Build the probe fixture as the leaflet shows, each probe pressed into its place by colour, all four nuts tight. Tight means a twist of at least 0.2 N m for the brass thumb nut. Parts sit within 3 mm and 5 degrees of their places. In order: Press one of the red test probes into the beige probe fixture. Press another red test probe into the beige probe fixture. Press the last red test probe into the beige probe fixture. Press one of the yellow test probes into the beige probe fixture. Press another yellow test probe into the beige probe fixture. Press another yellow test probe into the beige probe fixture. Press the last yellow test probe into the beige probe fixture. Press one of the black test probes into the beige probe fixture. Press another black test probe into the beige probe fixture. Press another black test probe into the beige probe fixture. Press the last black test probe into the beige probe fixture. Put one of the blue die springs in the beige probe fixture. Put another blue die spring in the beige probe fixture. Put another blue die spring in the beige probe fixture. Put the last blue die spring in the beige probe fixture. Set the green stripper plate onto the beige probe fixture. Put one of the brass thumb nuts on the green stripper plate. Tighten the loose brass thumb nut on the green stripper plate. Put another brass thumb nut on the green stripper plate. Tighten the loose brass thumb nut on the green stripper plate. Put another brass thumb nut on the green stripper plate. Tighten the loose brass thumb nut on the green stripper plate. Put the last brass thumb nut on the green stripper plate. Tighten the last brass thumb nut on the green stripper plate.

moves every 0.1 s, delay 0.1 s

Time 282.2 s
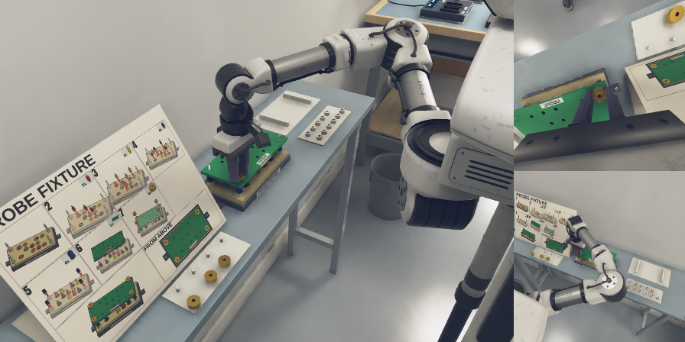C538 R489661448500600500426500433024e576594475

R500500500500556500500e500503500
R501500500500556500500
R501500500500556500500e500503501
R501500501500555500500e500504502
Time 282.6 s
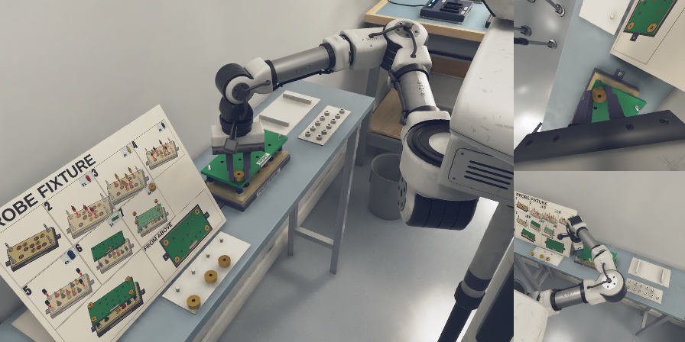C538 R489661448500600500400500505024e576594474

R501500501500554500500
R501500500500546500500
R501500500500534499500
R501500500500521499500
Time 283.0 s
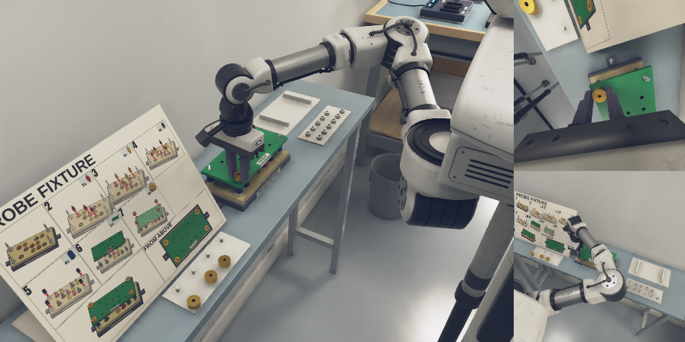C538 R489661448499600500426500568024e575591474

hold
hold
R501500500500500500500
hold
hold
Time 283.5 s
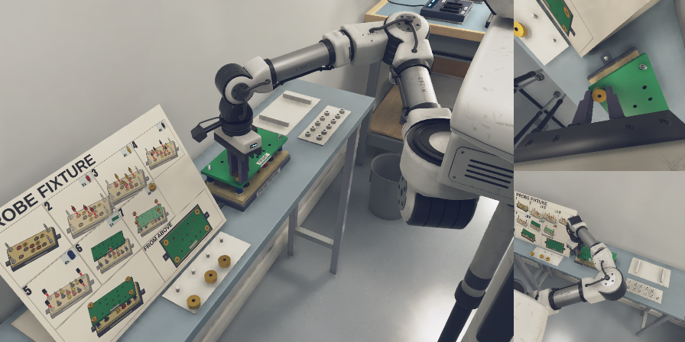C538 R489661448500600500436500577024e575590473

R501500500500500500514
R501500500500500500511
hold
R501500500500499499500
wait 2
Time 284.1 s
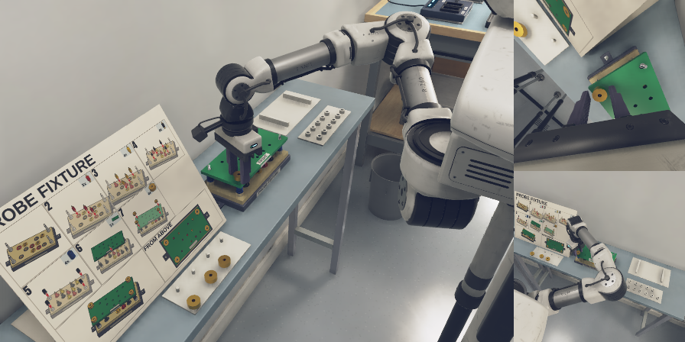C538 R489661448500600500436500577035e575590473

R500500500500495500500
R500501500500488500500
R500501501500479500500
R499500501500472500500
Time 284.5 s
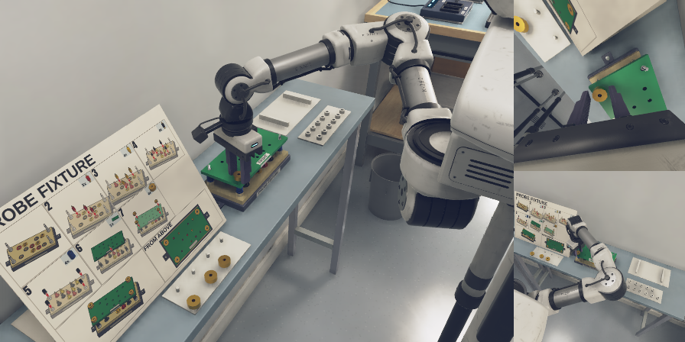C538 R489661448500600500428500569035e575592474

R499500500500463500500e500515505
R500500499500453500500
R500500500500446500500
R500500501500444500500
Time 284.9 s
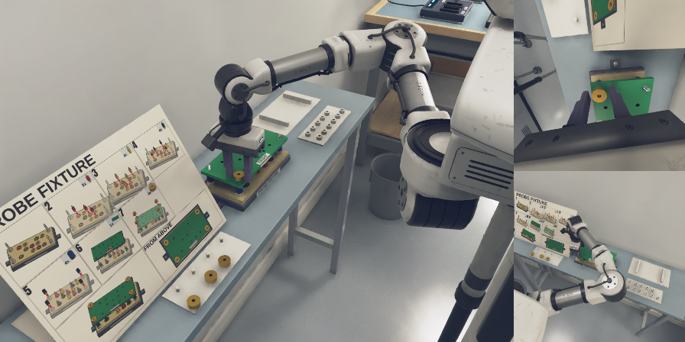C538 R489661448500600500402500520035e575598476

R500500500500444500500
R500500500500445500500
R500500500500445500500
R500500500500444500500e499517504
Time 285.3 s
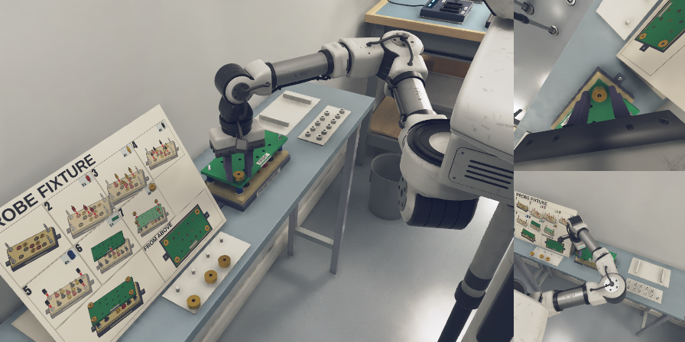C538 R489661448500600500417500445035e575603477

R500500500500444500500
R501500499500444500500
R501500500500444500500
R500500500500444500500
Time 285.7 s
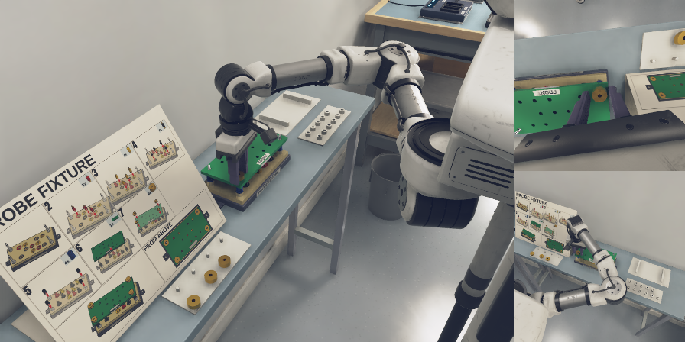C538 R489661448500600500481500402035e575609478

R500500500500444500500
R500501500500444500500
R500501500500444500500
R499500500500444500500e497513501
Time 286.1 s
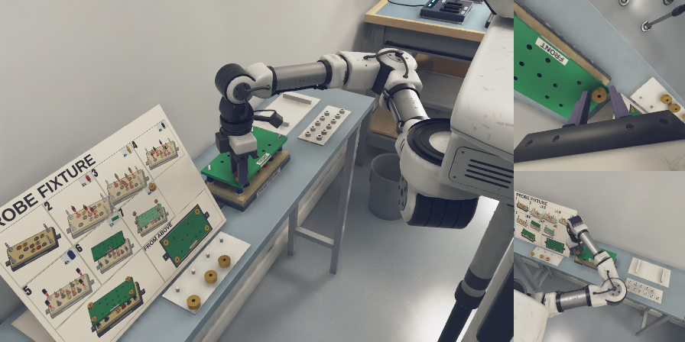C538 R489661448500600500556500417035e574613479

R499500499500444500500
R500500500500444500500
R500499500500444500500e502492500
R500500500500445500500
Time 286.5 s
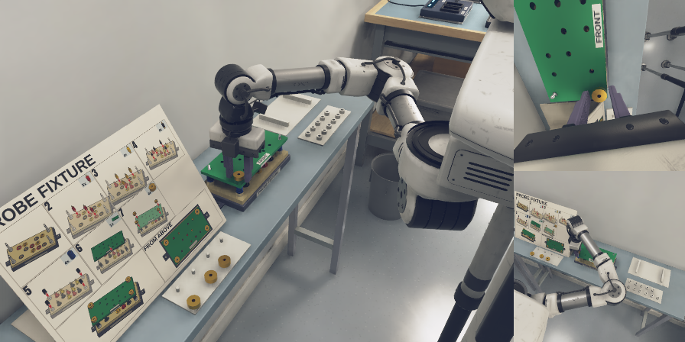C538 R489661448499600500598501482035e573616479

R500499500500445500500
R500501499500444500500
R499500500500444500500
R500500500500444500500e500493499
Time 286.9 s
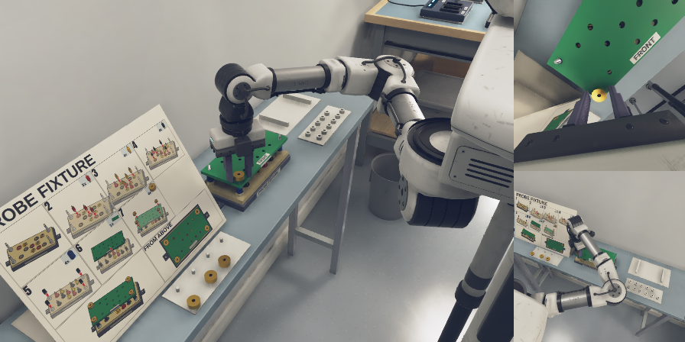C538 R489661448499600500582501557035e573617479

R500500500500444500500e502488499
R500500500501444500500
R500500500500449500500
R500500500500456500500
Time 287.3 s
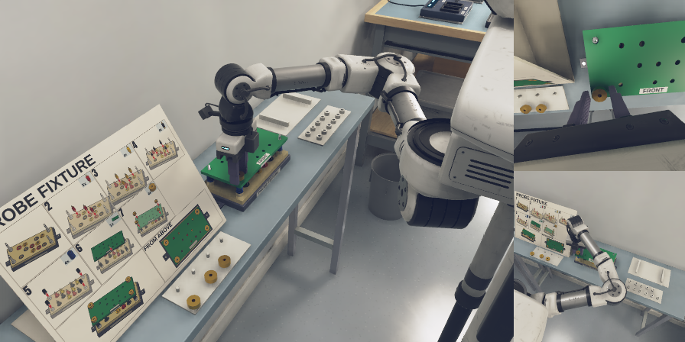C538 R489661448500600500518500598035e573615479

R500500501500470500500
R500500500500485500500
hold
hold
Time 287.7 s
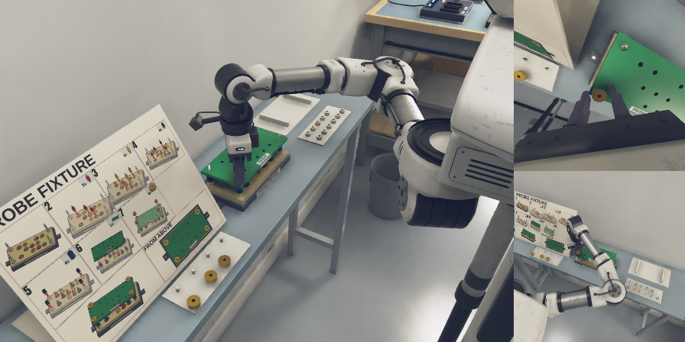C538 R489661448500600499482501598035e573616479

hold
hold
R500500500500500500485
hold
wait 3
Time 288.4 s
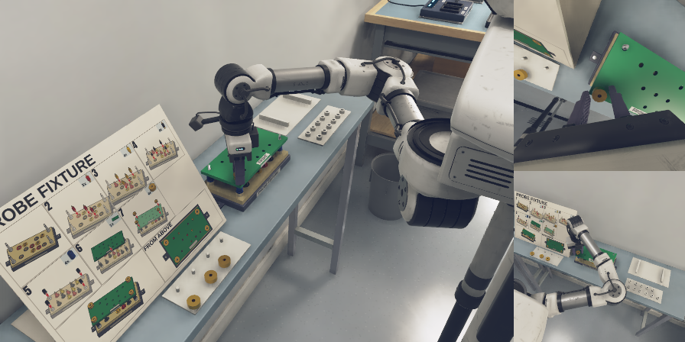C538 R489661448500600500483500598026e573616479

hold
R500500500500505500500
R501501500500513500500
R501501500500525500500
